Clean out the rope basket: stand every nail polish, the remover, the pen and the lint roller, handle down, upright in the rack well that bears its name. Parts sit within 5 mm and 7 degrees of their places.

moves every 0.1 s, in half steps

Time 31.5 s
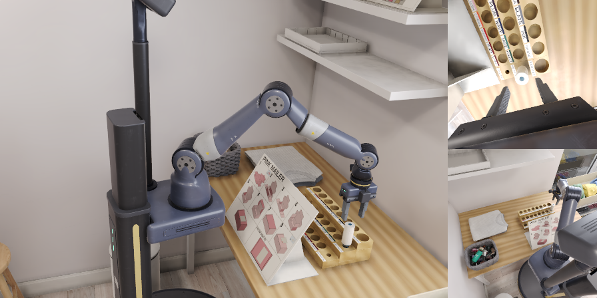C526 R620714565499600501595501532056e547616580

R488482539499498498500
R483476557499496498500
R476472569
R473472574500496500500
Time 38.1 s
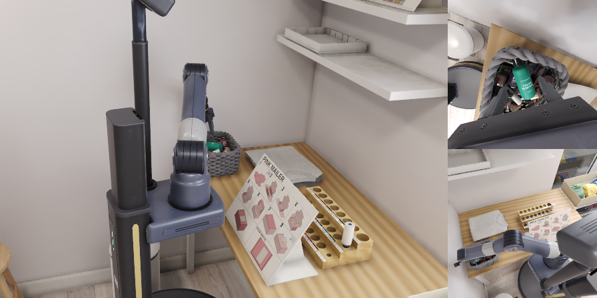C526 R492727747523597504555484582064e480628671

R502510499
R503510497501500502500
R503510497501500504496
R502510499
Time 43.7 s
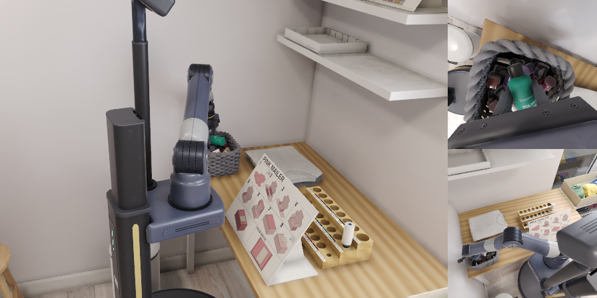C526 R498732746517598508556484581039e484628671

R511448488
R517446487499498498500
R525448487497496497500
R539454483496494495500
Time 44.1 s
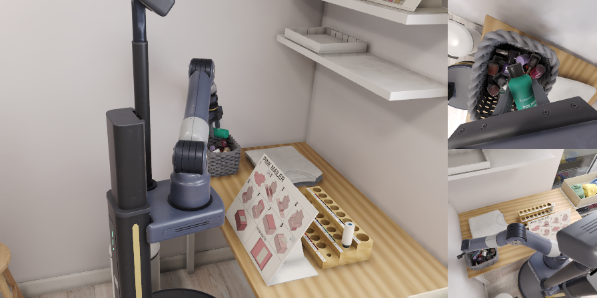C526 R502721744518598507554484583039e486622666

R552458477495490491500
R567462471492486488500
R576466466490484486500
R585470461487482483500
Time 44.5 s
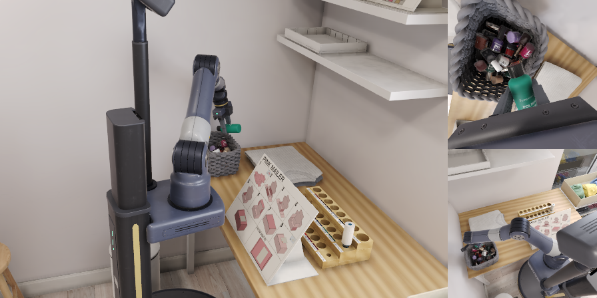C526 R518713737527596503543485589039e490617662

R591470455486480481500
R592470451484478482500
R591470447483480484500
R590468445481480483500
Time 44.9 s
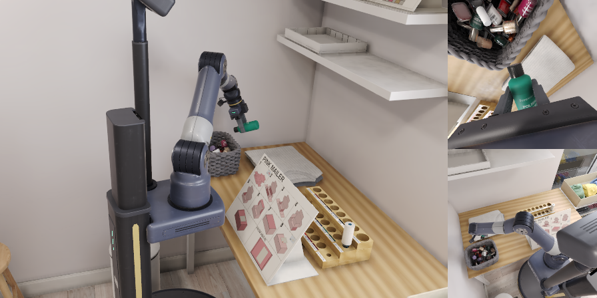C526 R538707727539592497527492596039e496613657

R587466442479480483500
R584464439477480484500
R584464437477482486500
R579464434475482486500
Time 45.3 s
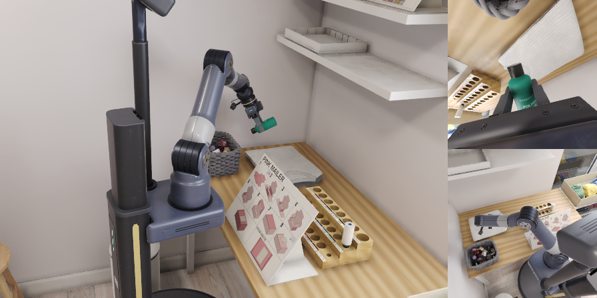C526 R557700714550586489512507599039e501609651

R576462431475482486500
R573460427473482487500
R572460425472484489500
R570464424470484490500
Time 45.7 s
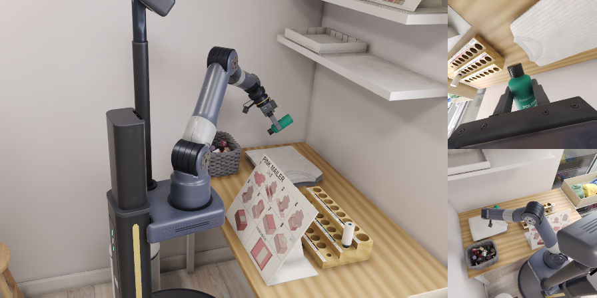C526 R573692698559578479500526596039e505605645

R567466423468484490500
R561466422467486493500
R557468423467488495500
R553470424467488495500
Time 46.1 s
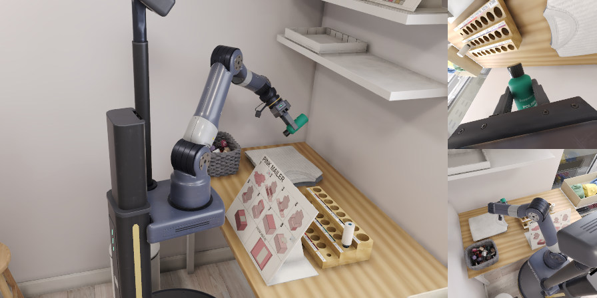C526 R587685682566568468491550586039e509603639

R548474426466488497500
R544478427466490499500
R543480425465490502500
R539484426465490502500
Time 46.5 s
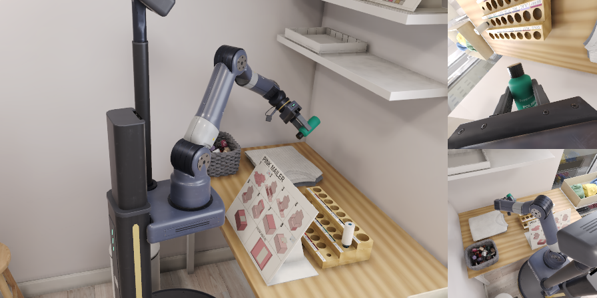C526 R597680666569558457484570569039e512602635

R538486429465492502500
R535488434464492504500
R533492434464492506500
R529494435465494508500
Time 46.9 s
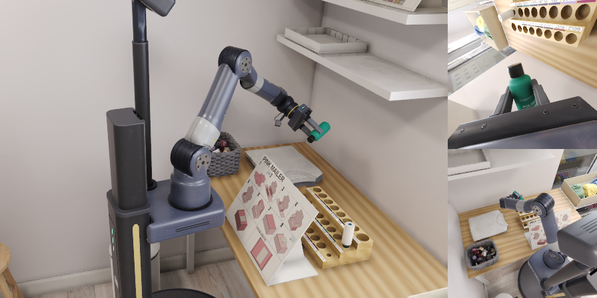C526 R605679651570548447477585547039e516602632

R528496438465494510500
R526500438465494510500
R524506439465496510500
R523510443466496512500
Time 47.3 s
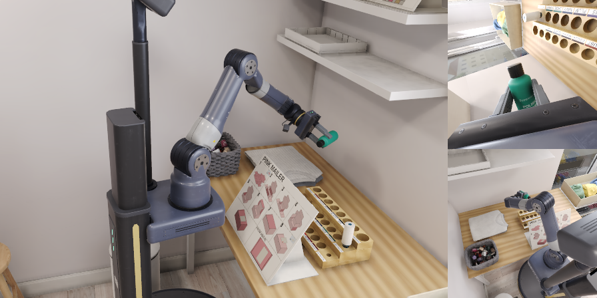C526 R610679640569539439470592525039e521604631

R522510446466496514500
R520510446467496516500
R520512445467496516500
R518512445467496516500
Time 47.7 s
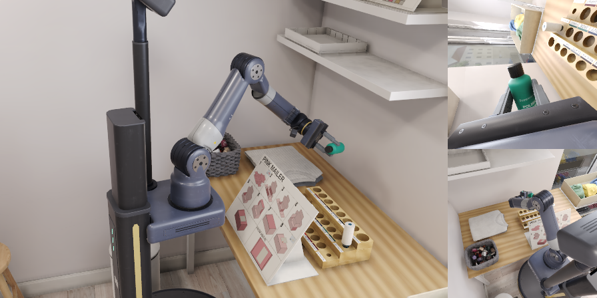C526 R616682627566529431457590497039e527607630

R516514446467496516500
R514512448468496518500
R514512448468498518500
R512512449469498517500
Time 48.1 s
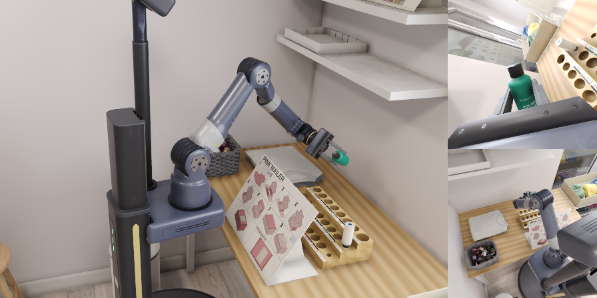C526 R619685615565520426446580475039e533610628

R513512451470498519500
R511512451471498521500
R509514452471498521500
R507514452470498519500
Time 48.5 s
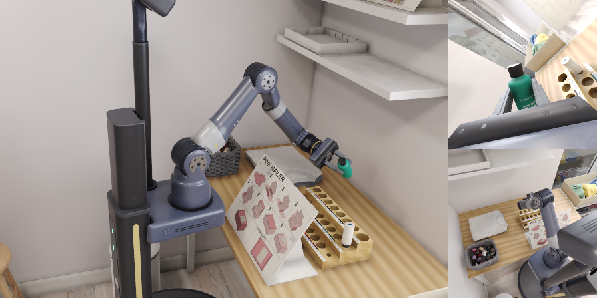C526 R622689605563513424435563457039e538614625

R507514452470498519500
R505516453471498521500
R505516451471498523500
R503516453471498523500
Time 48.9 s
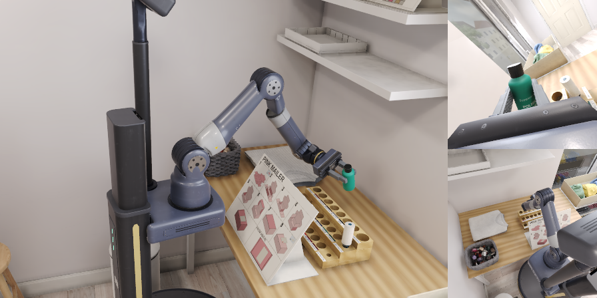C526 R624692596563507423428543445039e544617622

R504516455471500523500
R504518457474500520500
R507518459478498519500
R507518460480498516500
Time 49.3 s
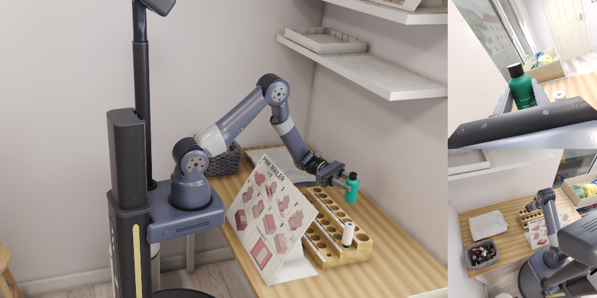C526 R625697585563501422423517438039e549621618

R509520464484500515500
R512522468487500512500
R513524465488500510500
R514524469491500507500
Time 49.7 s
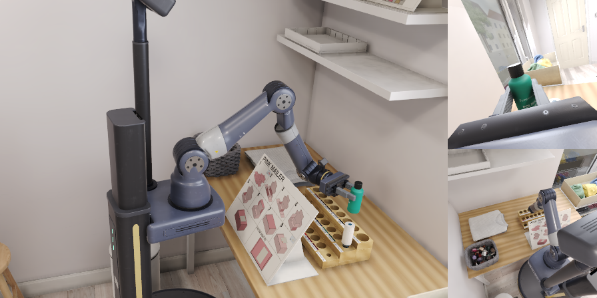C526 R628702578563499422422504437039e554626614

R514524469493500506500
R517524470
R519526472
R520528474
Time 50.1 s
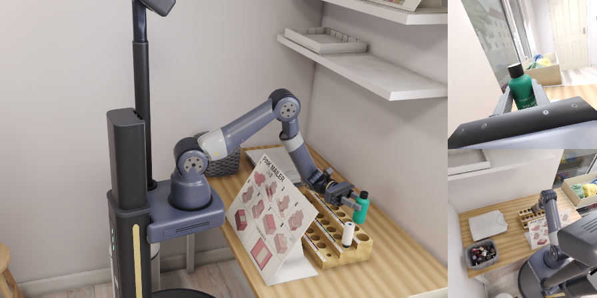C526 R633708572563498422422501437039e559632611

R521526473
R518522476
R515520479
R511512487
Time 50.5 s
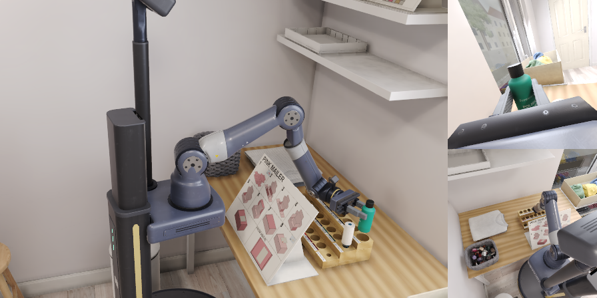C526 R637713567563498422422501437039e562638607

R506506490
hold
R498500499
hold
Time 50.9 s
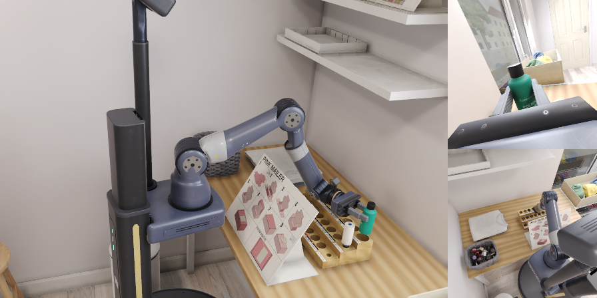C526 R637714566563498422422501437039e563639606

hold
hold
hold
hold
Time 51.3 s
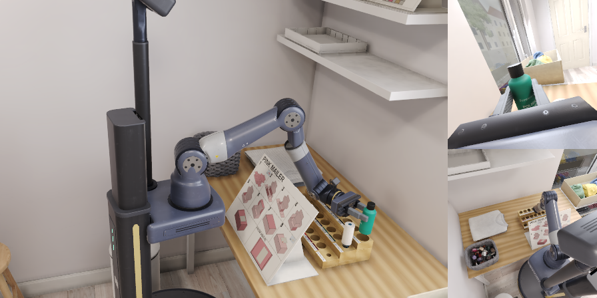C526 R637714566563498422422501437039e563639606

R496496501
hold
hold
hold
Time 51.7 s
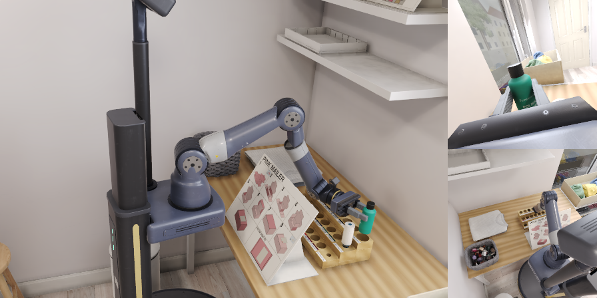C526 R637714567563498422422501437039e563639607

R498500499
hold
R498504501498500501500
R498506501
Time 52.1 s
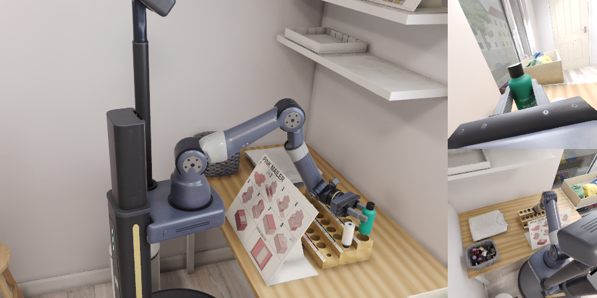C526 R637715567563498422422500437039e563640607

R496508501
R496510501
R496510501499500498500
R498510501
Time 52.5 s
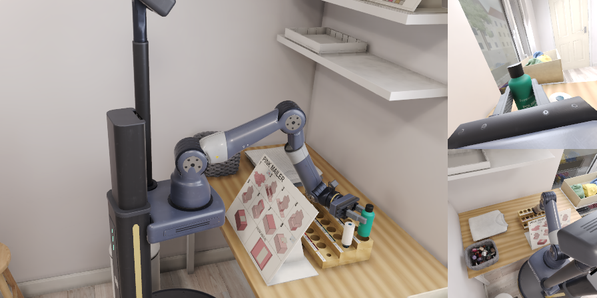C526 R637717567563497422422500437039e564642607

R498510501
R496508501
R496508501
R496510501498500501500
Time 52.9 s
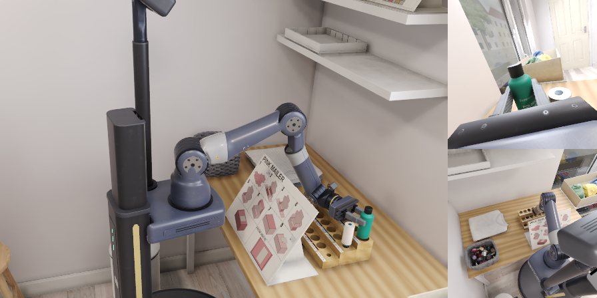C526 R636720568563497422422500437039e565644608

R498510501
R498510501
R498508499
R498508499
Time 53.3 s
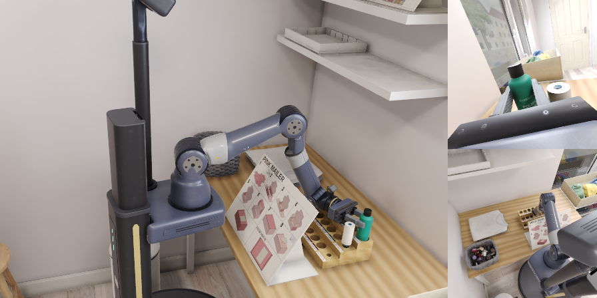C526 R636722568563497422422500437039e566646608

R498510499
R498498499500500500500
hold
hold
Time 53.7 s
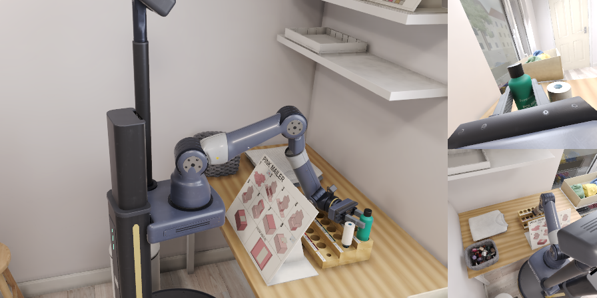C526 R637722568563496422422500437039e566646608

hold
hold
hold
hold
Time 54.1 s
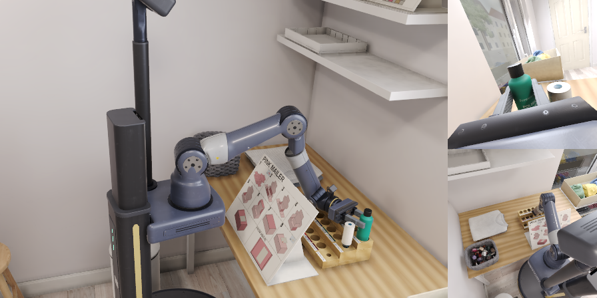C526 R637722568563496422422500437039e566646608

hold
R498498501
R499496502
hold
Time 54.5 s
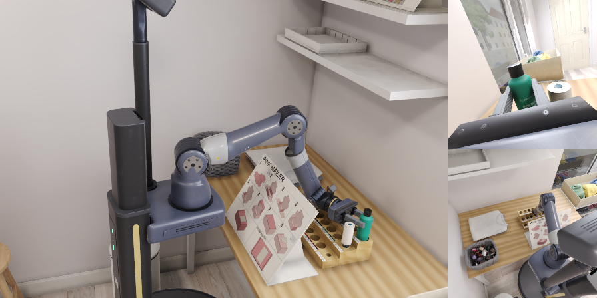C526 R637722568563496422422500437039e566646608

R499498502
R498502501
R498504501
R498506499
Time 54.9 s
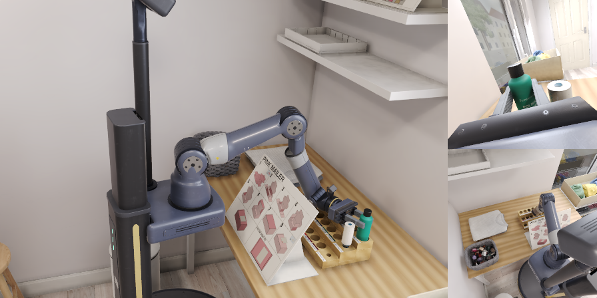C526 R637722568563496422422500437039e566647608

R498506501
R498506501
R498508501
R498508501
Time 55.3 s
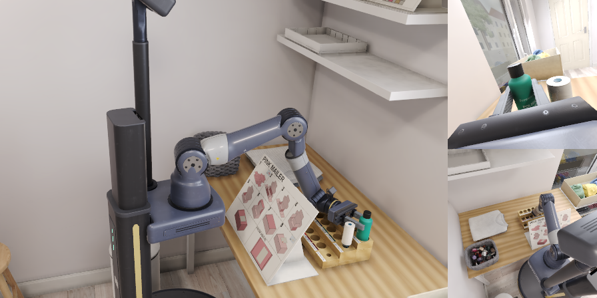C526 R637724568563496422422500437039e566649608

R498508501
R498508501
R498506501
R498498499
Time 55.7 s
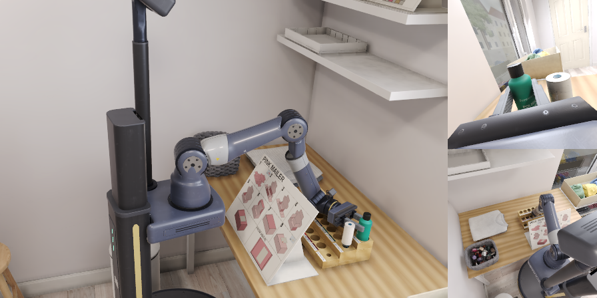C526 R637726568563497422422500437039e567650608

hold
hold
R498498501
hold
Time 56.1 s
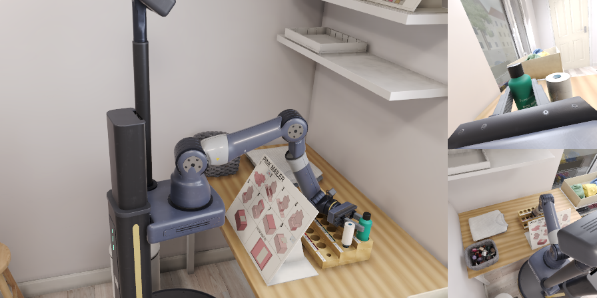C526 R637726568563497422422500437039e567650608

hold
R498498501500500500515
R498498501500500500511
hold
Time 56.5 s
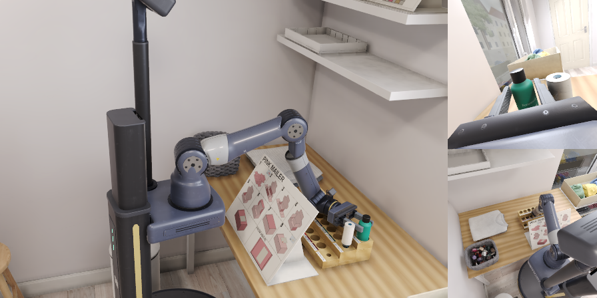C526 R637726568563497423422500437050e567650608

hold
hold
R496498501
R494496502
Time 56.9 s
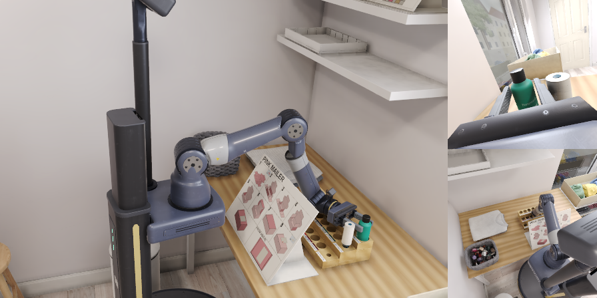C526 R636726569563497423422500437050e567650609

R491494507
R489494512
R483490519
R476486526
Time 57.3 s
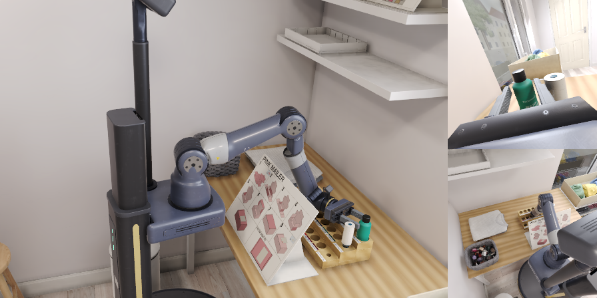C526 R634724572563497423422500437050e566648611

R473480530
R470474533
R469464532
R471456531
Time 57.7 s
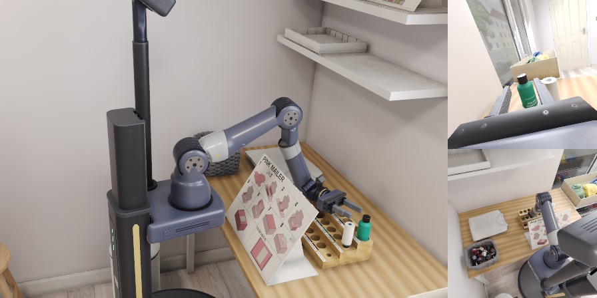C526 R627718579563497423423500437050e562642616

R476454526
R483456519
R487466514
R492480509
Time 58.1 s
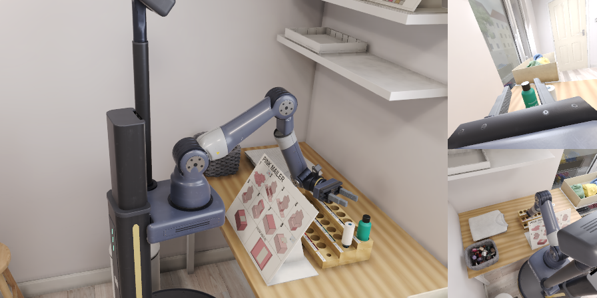C526 R624710584563497423423500437050e557634619

R494490502
R498496499
hold
hold
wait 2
